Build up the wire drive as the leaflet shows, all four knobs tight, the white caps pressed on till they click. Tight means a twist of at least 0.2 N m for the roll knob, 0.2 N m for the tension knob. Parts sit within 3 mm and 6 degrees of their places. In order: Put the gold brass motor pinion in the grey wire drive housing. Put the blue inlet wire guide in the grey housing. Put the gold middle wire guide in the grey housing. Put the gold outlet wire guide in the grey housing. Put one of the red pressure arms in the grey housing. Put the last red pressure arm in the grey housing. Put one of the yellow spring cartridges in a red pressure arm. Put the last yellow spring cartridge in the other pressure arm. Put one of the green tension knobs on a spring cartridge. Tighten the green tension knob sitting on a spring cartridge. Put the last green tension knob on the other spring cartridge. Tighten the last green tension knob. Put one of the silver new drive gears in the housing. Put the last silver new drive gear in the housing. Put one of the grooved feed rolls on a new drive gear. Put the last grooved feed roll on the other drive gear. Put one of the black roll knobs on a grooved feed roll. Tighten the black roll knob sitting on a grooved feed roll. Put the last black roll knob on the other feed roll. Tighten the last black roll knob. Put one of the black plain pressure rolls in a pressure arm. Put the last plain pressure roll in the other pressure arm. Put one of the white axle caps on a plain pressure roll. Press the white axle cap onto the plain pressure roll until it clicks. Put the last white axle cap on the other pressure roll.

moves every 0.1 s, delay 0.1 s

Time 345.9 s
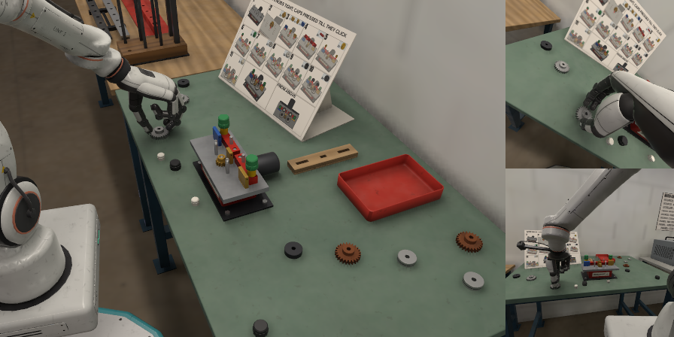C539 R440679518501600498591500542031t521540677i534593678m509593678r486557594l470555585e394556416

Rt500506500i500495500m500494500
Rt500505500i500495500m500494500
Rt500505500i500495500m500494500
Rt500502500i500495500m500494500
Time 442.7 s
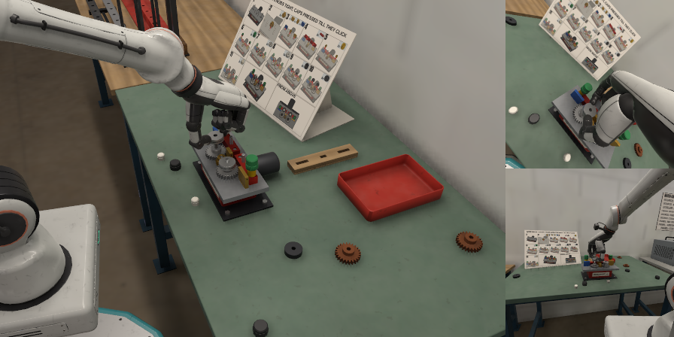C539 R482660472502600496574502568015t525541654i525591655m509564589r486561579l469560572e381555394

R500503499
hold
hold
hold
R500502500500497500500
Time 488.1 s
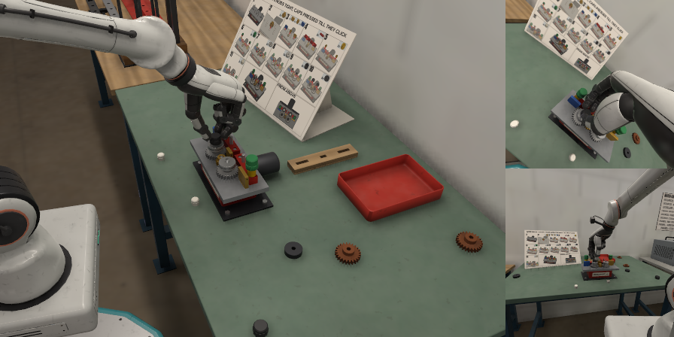C539 R481654473499600499584501554015t524550675i534585677m509587678r486559585l470557577e378556392

R501503498499520499500l500500501
R501503498500523499500
R501503498499526499500t499503499m500499499
R501503499499532500500
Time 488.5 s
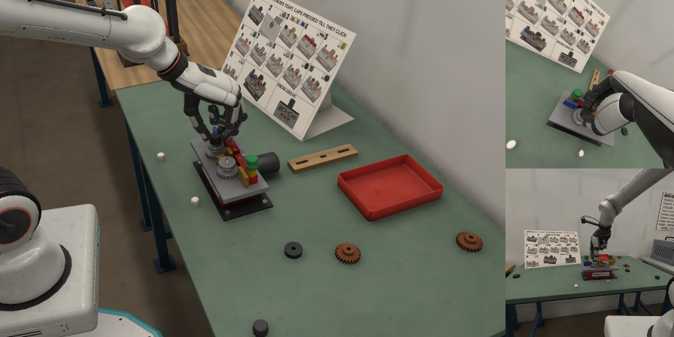C539 R481654473500600500597501526016t520549676i534585677m509587678r486558585l469557578e380555391

R501503499499536500500
R501502499499539500500t501503499i499499499
R501502500499541500500t502504499
R501503500498542500500t503503500i499499500m500498500
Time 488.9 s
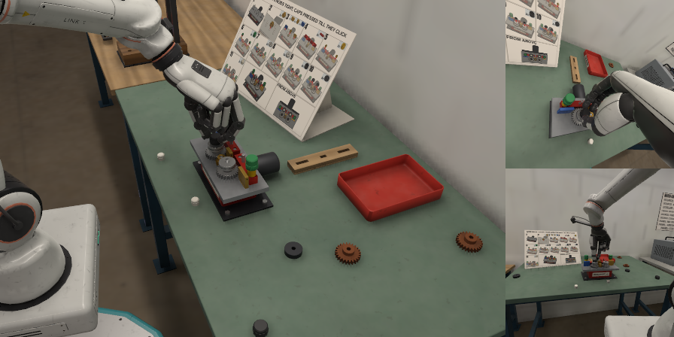C539 R481654473499600500597501474016t519549675i534586677m509587677r486558585l469557578e388554398

R501503500498542500500
R501503500499541501500t504504499
R501503499499541501500t504504499
R501503499499542501500
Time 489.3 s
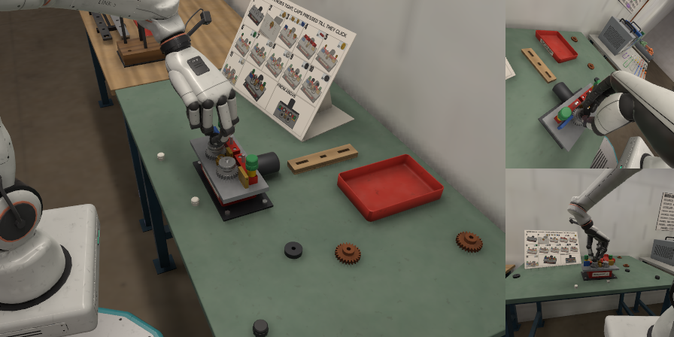C539 R481654472500600500562500422016t519549676i533586678m509586678r486558585l469557578e400556415

R501503499499542501500t504504499
R501503499500542501500
R501503498500542501500
R501503498500542501500
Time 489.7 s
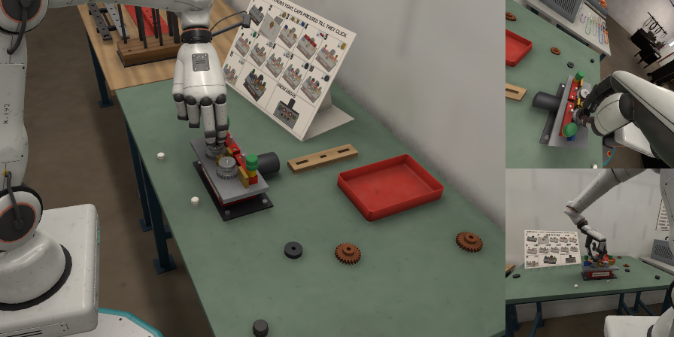C539 R480654472500600501504501400016t521549675i533586678m509585678r486558585l469557578e412561428

R501502498500541501500
R501502498500541501500
R500502498500542501500
R500502497500542501500
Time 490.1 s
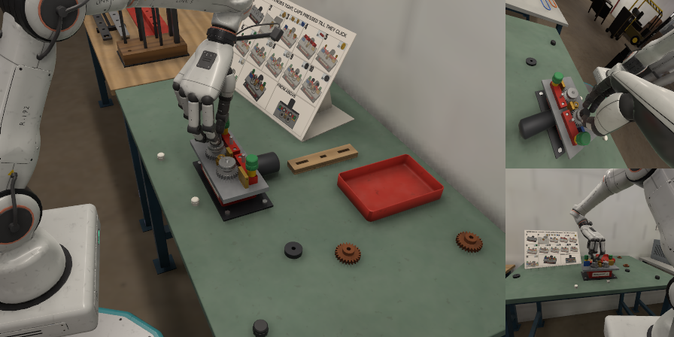C539 R480654472500600501444501417016t521548675i533586678m509585678r486558585l469557578e423567433

R500502497501541501500
R500502497501539501500
R499501497501535501500
R499501498501528500500
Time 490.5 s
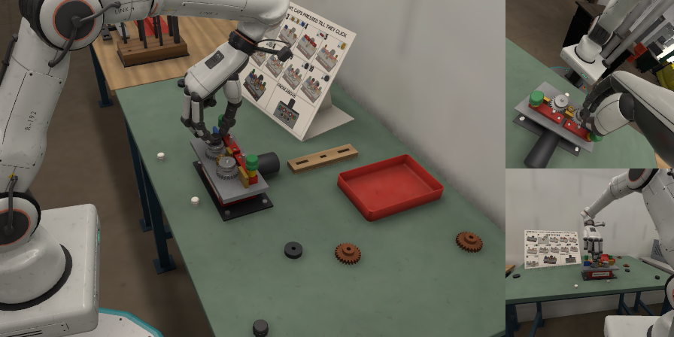C539 R480654473500600500406500465016t521548675i533586678m509585678r486558585l469557578e429568430

R499501498501521500500
R499501497501511500500
hold
hold
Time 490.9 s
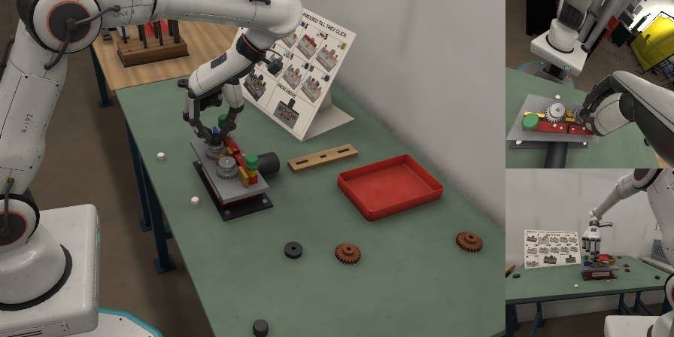C539 R480654473500600500400500495016t521548675i533586678m509585678r486558585l469557578e429567426

Rt502503500
Rt500501500i500499500
Rt500499500i500501500m500501500
Rt500499500i500502500m500502500
Rt501498500i500503500m500503500
hold
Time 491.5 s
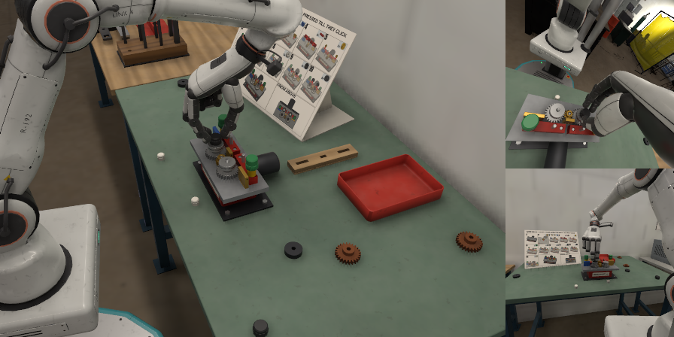C539 R480655473500600501400500496019t520546676i533587678m509586677r486558585l469557578e429567425

R499500499t501499500
hold
R499499499500499500500
R499497499501494500500t500500499
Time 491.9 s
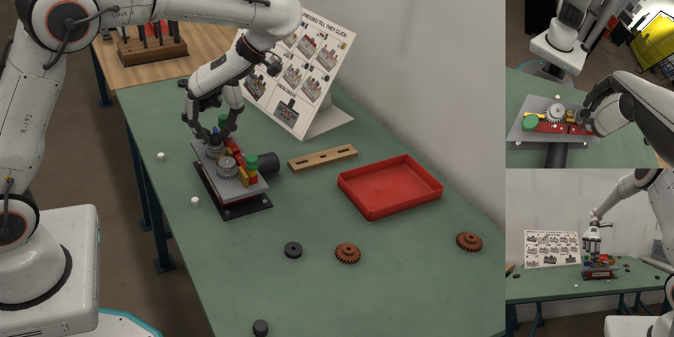C539 R480655473500600501400500495023t521545676i533589678m509588678r486558585l469557578e429567426

R499496499501489500500
R499495499500485500500
R499496499499481500500t500500501i500501500m500502500r500499503l500499502
R499498499499474500500t500499501m500503500r500498504
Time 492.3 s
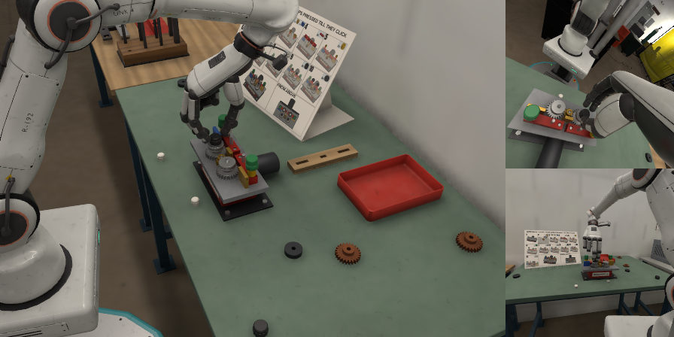C539 R480653472500600502403500477023t521545675i533589678m509588678r486558585l469557578e429567427

R499499499499466500500t500498501r500498504l500500502
R499500499499459500500t500498501r500500503l501500502
R499500500499454500500i501501500r500500503l501500502
R499500500499451499500r500500503l500500502
